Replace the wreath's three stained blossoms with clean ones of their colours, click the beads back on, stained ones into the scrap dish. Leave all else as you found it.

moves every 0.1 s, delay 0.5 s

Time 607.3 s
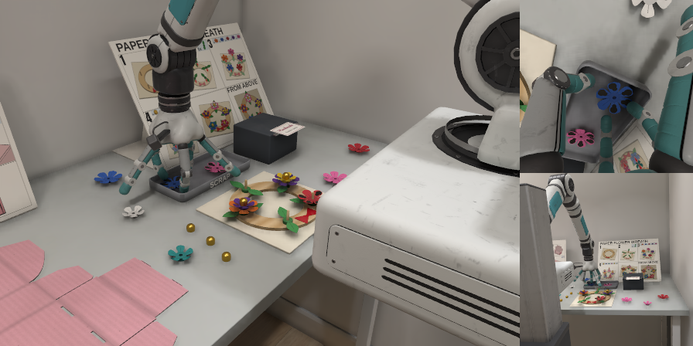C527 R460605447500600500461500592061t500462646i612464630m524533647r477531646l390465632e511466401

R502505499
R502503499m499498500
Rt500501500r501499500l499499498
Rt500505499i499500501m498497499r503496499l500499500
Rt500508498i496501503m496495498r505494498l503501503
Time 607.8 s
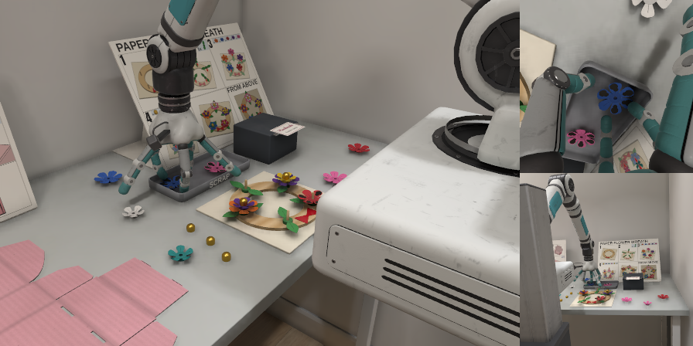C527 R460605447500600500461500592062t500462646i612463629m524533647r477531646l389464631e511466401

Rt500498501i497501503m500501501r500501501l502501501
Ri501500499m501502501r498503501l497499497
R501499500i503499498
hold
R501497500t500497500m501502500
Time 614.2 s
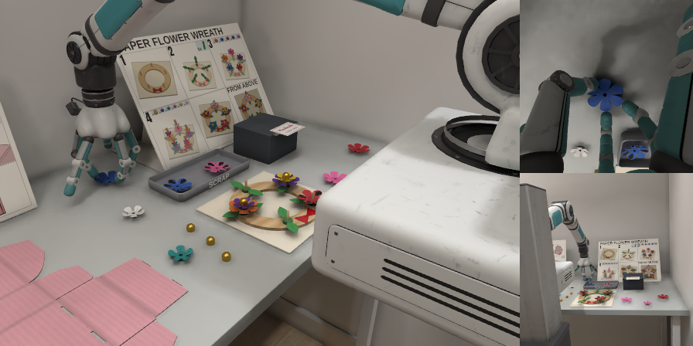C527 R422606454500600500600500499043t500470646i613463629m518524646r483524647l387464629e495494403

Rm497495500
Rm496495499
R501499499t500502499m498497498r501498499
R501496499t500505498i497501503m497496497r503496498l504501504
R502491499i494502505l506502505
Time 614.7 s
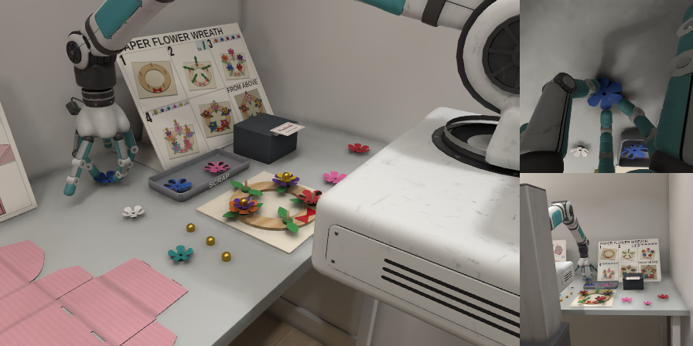C527 R422606454500600500600500499038t500472647i613463629m515520647r484522646l387464629e495494403

R503482498500499500500i494502505l506502505
R506475495i494502505l506502505
R514472486500499500500i494502505l506502505
R524474476500499500500i494502505l506502505
R534481468500498500500
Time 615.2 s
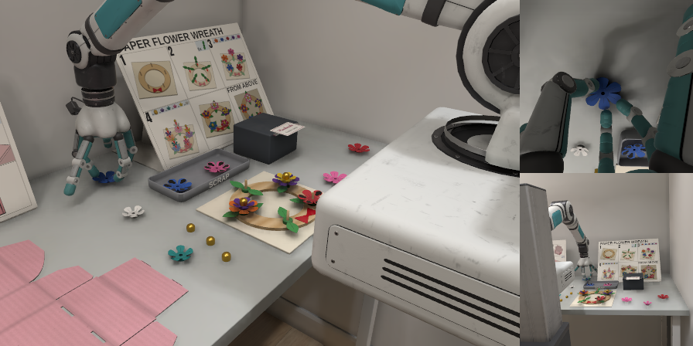C527 R422605454500600500600500499036t500471647i612464630m513520647r485521646l389464630e495492402

R541490462i499501501l501500501
R544497460
R546500462i501500499l498499499
R550500466i501499499l498499498
R553499472
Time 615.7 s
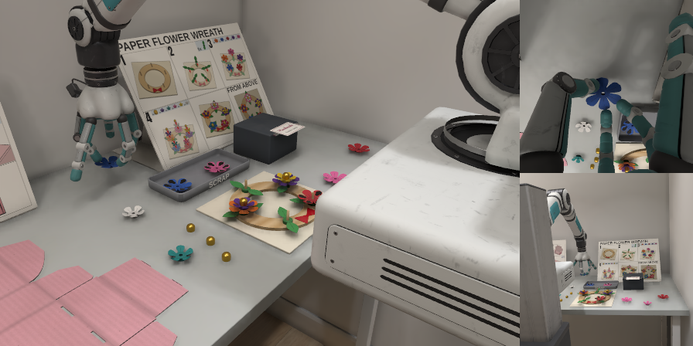C527 R430592446500600500600500501036t500471647i602467638m513520647r485521646l398467638e502472396

R555499479i499500501
R557499484
R558498488i500501500
R559498491i502500498
R559500492
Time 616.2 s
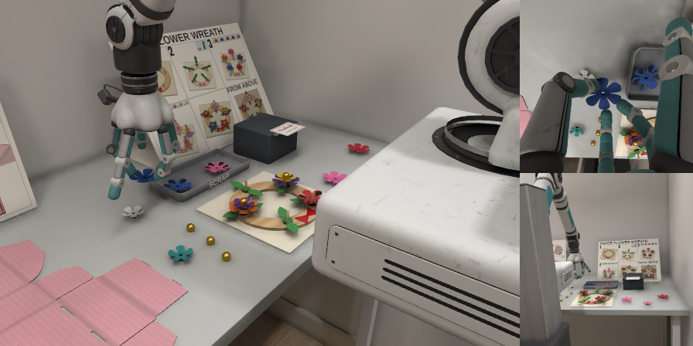C527 R452591427500600500600500502036t500471647i602467638m513520647r485521646l398467639e512456388

R557501491
R554501491
R550501492
R539503495
R527507497
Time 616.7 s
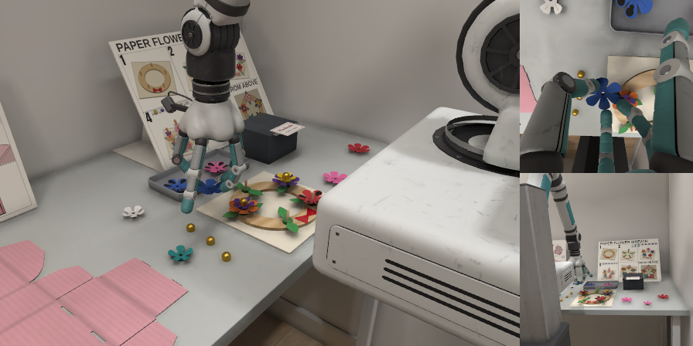C527 R483591418499600500600501502036t500471647i600468640m513520647r485521646l400467640e528443383

R513509499
R504509499
R501505500
R501501500
hold
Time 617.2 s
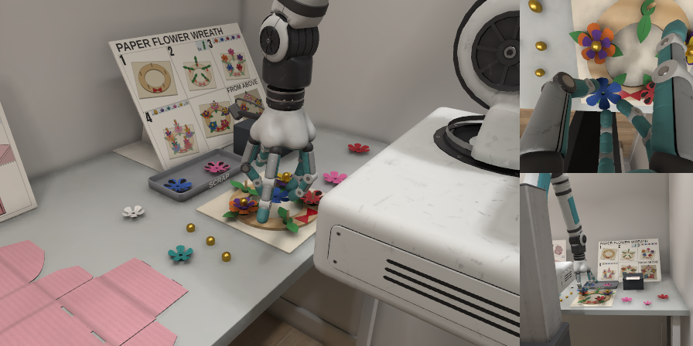C527 R511592414499600500600501502036t500471647i600468640m513520647r485521646l400467640e540438381

hold
R501500500
R503502501
R504503501
R503503500
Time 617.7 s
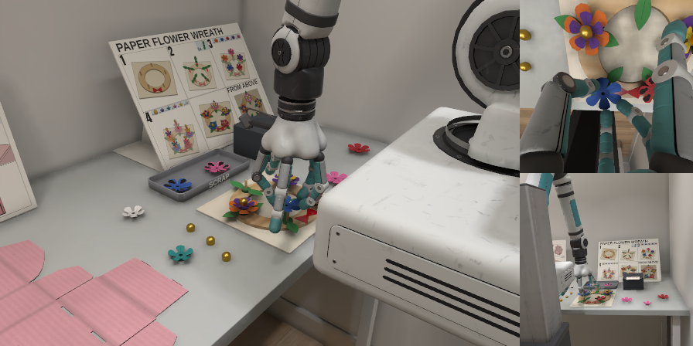C527 R514596414500600500600500502036t500471647i600468640m513520647r485521646l400467640e539439384

R502503500
R501504500
R501504500
R501504500
R501504500
R501504500
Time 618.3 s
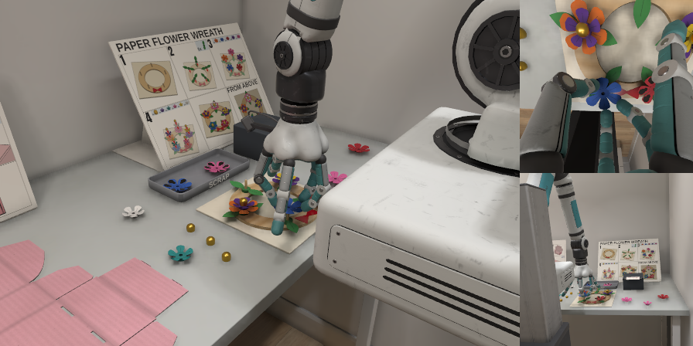C527 R515597414500600500600500502036t500471647i600468640m513520647r485521646l400467640e538440385

R501503500
R501503500
R501503500
hold
hold
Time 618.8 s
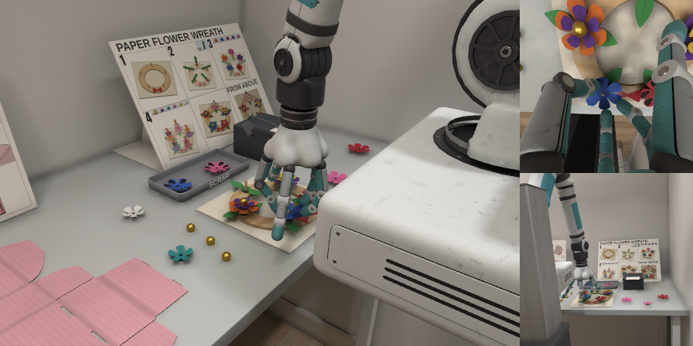C527 R515600414500600500600500502036t500471647i600468640m513520647r485521646l400467640e537441387

hold
Rt500504498i505498496m499496498r501499499l497499498
Rt500499499i506498495m503502499r498503500l493498495
Rt500491500i512496490m508510500r493509501l488496490
Rt500488500i510497492m511513500r491512501l491497492
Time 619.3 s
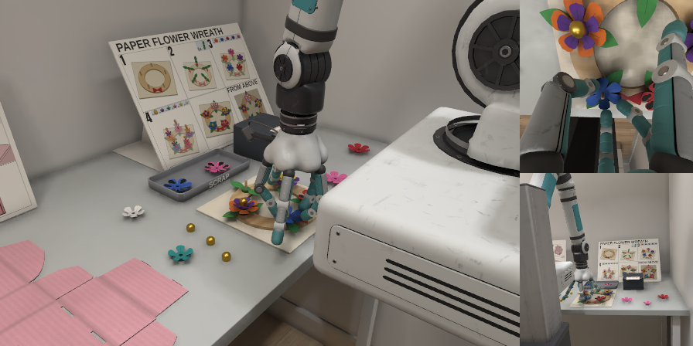C527 R515601414500600500600500502036t500471647i600468640m513520647r485521646l400467640e536442389

Rm509512501l493498494
Rt500495500i505498496m505507500
Ri504498497m502503500
Ri504498496l497499497
hold
hold
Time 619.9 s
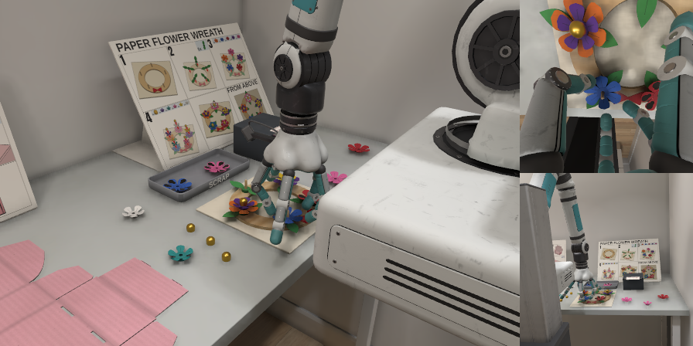C527 R515601414500600500600500502057t500462646i607466635m521529647r478530647l392465634e536442389

R501495499i502499498
R501490500500499500500l498499498
R503485502500496500500
R506481506500491500500i501500499
R513482517500483500500l499500499
R520487527500477500500
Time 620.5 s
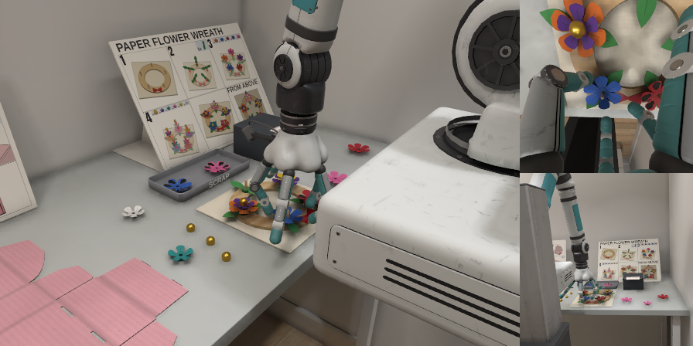C527 R515601414500600500600500502066t500459646i611464631m524533647r476533647l389464631e536442388

R521495531500474500500i502500498
R519502529500475500500
R514507521500480500500
R508509512501487499500l498499498
R504506505501494499500i503499497
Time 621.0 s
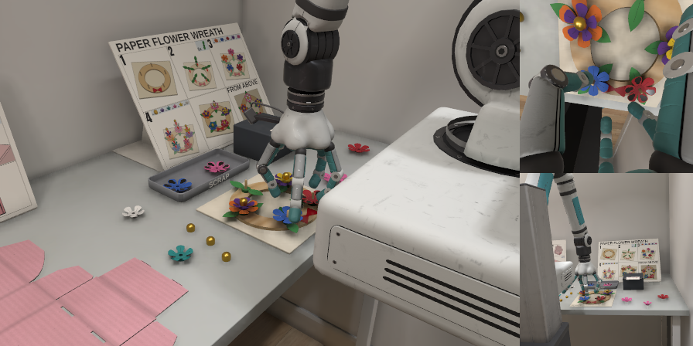C527 R519593420500600500598500522066t500459646i611464631m524533647r476533647l388463630e542438384

hold
Rl499500499
Ri502499498
R501501499
R501509500
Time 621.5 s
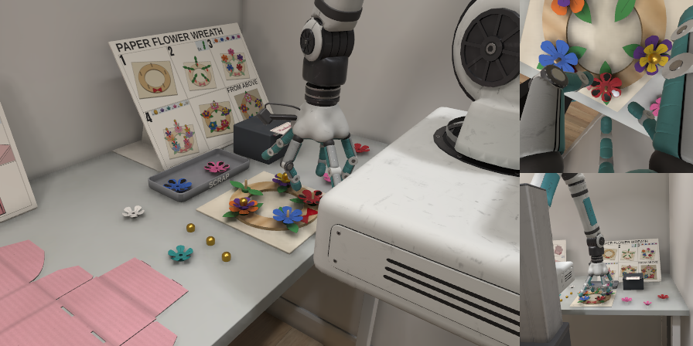C527 R527595431500600500583500555066t500459646i611464631m524533647r476533647l388463630e545441392

R501516500
R501514500500501500500l498499498
R501508500
R501503500
Rl499500499
hold
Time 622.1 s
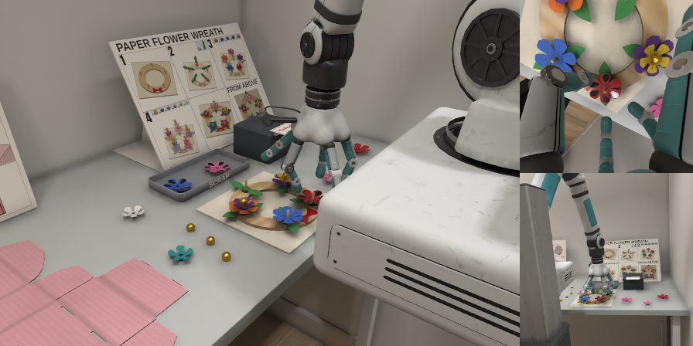C527 R527598431500600500583500555066t500459646i613463629m524533647r476533647l389464631e544443395

hold
R501499499t500503500m498497500r502497500
R502499498t500504500m497496500r503496500
Rt500504500m497496500r503496500
Rt500504500i499500500m497496500r503496500
Rt500504500m497496500r503496500
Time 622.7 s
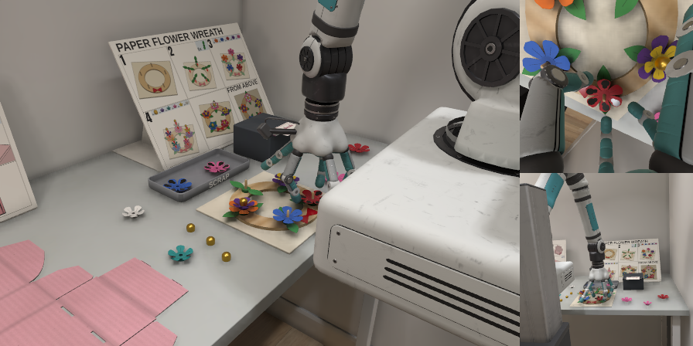C527 R527602431500600500584500554066t500459646i613463629m524533647r476533647l388464630e543445397

Rt500504500m497496500r503496500
Rt500504500m497496500r503496500
Rt500504500m497496500r503496500
Rt500504500i504499496m497496500r503496500
Rt500504500m497495500r503496500
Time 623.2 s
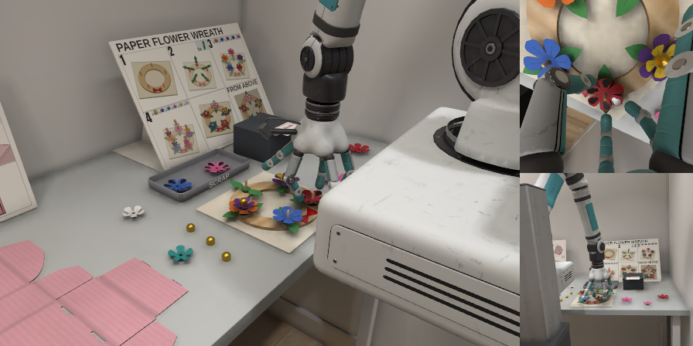C527 R527602431500600500584500554053t500465646i611464631m520528647r480528647l389464631e543444397

Rt500504501m497495500r503496500
R500500499t500504501m496495500r503495500
Rt500499500m496495500r504495500
Rt500503498m498497498r502497498
Rt500506497i501500499m497496497r503495497l501500501
